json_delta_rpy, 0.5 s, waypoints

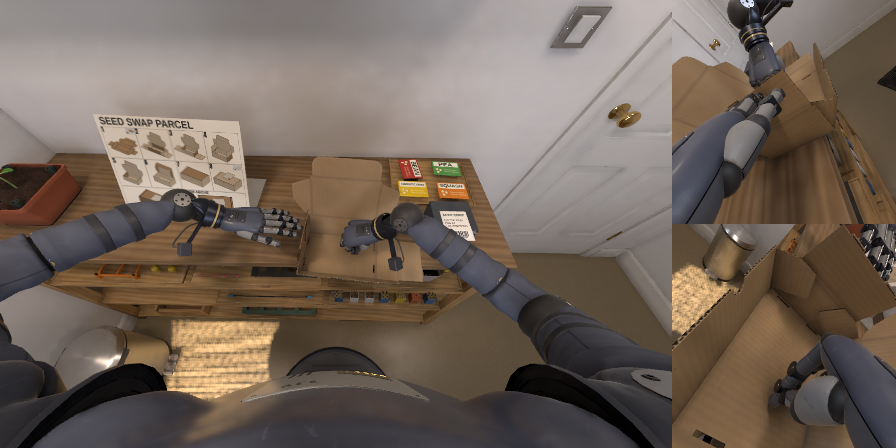R 451 -54 835, 12 0 -99, 12 99 1, 0, tips 14 53 121, 20 41 121, 7 53 124, -13 51 122, -28 53 110. L 445 192 894, 2 -25 -97, -9 96 -25, 29, tips 55 -104 74, 27 -143 96, 4 -153 102, -18 -145 97, -40 -123 85. Base. Head 0 56. Camera 120 1 1465, 56 0 -83, 0 -100 0

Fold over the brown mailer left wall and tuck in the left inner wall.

{"right": {"position": {"x": -4.4, "y": -2.0, "z": -11.7}, "rotation": {"roll": -0.6, "pitch": 1.1, "yaw": 0.2}, "thumb": {"thumb_x": 6.6, "thumb_y": 28.7, "thumb_z": -18.9}, "index": {"index_x": -1.1, "index_y": -11.0, "index_z": -6.2}, "middle": {"middle_x": -1.5, "middle_y": -14.1, "middle_z": -5.1}, "ring": {"ring_x": 0.0, "ring_y": 0.2, "ring_z": 0.1}, "little": {"little_x": 0.5, "little_y": 0.4, "little_z": 0.0}}, "left": {"position": {"x": 4.6, "y": -3.4, "z": 1.7}, "rotation": {"roll": 0.9, "pitch": 0.0, "yaw": -1.9}, "thumb": {"thumb_x": 0.0, "thumb_y": -0.1, "thumb_z": -0.1}, "index": {"index_x": 0.3, "index_y": 0.1, "index_z": 0.1}, "middle": {"middle_x": 0.5, "middle_y": 1.3, "middle_z": 1.0}, "ring": {"ring_x": 0.0, "ring_y": -0.1, "ring_z": -0.2}, "little": {"little_x": -0.1, "little_y": 0.1, "little_z": -0.4}}}
